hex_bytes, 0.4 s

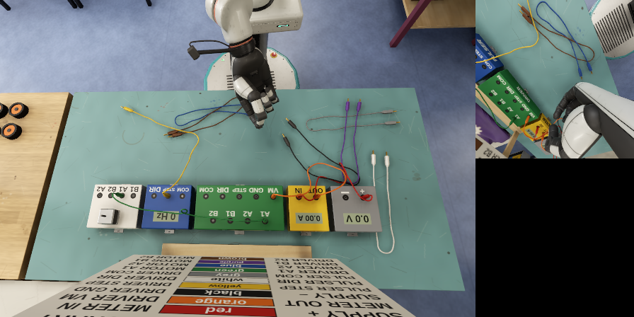R 39 598 288, 38 27 -88, -2 96 29, 4, tips 24 48 155, 25 85 157, 9 62 105, -14 57 93, -30 55 85. Base. Camera 774, -4 95 32, 100 5 0

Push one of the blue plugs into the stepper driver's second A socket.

7DE81F72E77872B4A0F84800800800800800800800800800800800800800800800800800800
